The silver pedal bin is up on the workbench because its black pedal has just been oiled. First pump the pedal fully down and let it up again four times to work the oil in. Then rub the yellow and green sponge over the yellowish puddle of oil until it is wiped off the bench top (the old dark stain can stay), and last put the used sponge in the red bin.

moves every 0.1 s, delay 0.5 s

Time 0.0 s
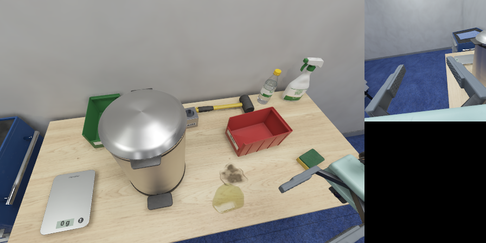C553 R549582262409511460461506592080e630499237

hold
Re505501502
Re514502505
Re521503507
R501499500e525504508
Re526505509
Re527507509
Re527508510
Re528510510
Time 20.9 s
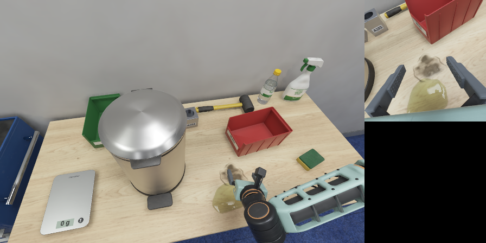C553 R562662312515565575598502479080e640590284

R565508515500522500500e524486496
R565511514499522500500e525494495
R563511516499522500500e530503493
R564514515499522500500
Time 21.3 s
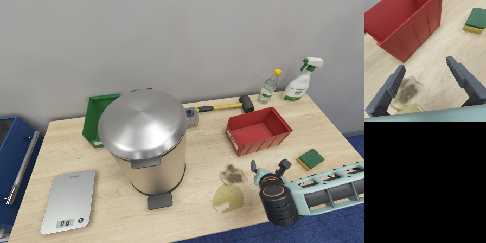C553 R587664319535566567588501453080e653589284

R561514514500521500500
R555514512500519500500
R544511509499515500500
R531508506499511500500
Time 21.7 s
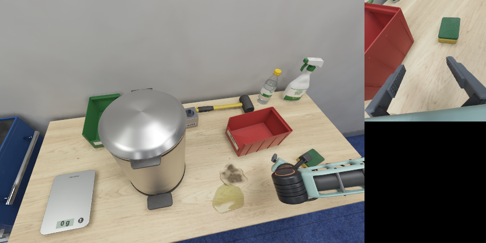C553 R610667325552566554572501430080e663586281

R517504503
hold
hold
hold
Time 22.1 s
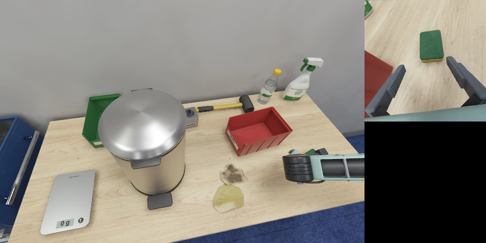C553 R631673330564566539552500415080e672589279

hold
hold
hold
R500499499
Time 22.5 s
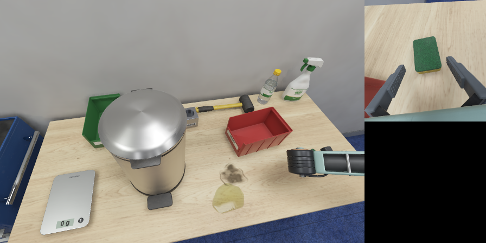C553 R636674331566567536548500412080e674590278

hold
hold
hold
R507504503
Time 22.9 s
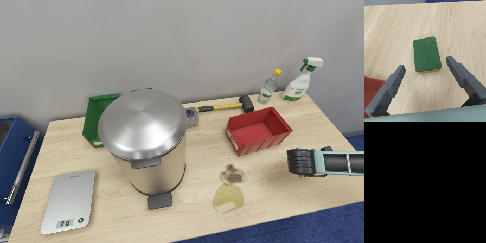C553 R636674331566566536548500412080e673590278

R515509507
R524514510500501500500
R525517512e511511495
R523520511
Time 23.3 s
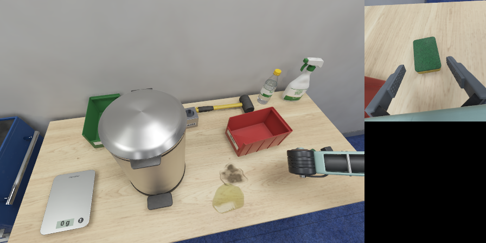C553 R636674331566566536548500412080e674590278

R518521509
R513518506
R507514503
R504508501
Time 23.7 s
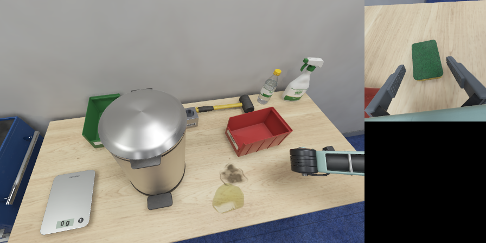C553 R643678334566566535547500412080e677592277

hold
hold
hold
R499500500500500500460
